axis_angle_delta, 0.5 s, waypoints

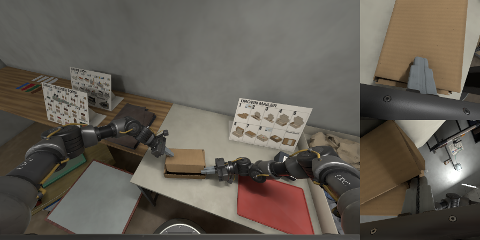R 412 -125 894, -2 97 -24, -97 4 26, 2. L 495 48 922, -13 -65 -75, -99 4 13, 0. Base. Head 0 48. Camera 129 -1 1619, 67 0 -74, 0 -100 0

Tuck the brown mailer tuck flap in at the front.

right position: -0.1 0.1 -1.1; rotation: -0.02 -1.00 0.02 4.9; gripper: 0.0
left position: -0.5 0.0 -0.8; rotation: 0.91 0.24 -0.34 0.2; gripper: 0.4
base: 0.0 0.0 0.0
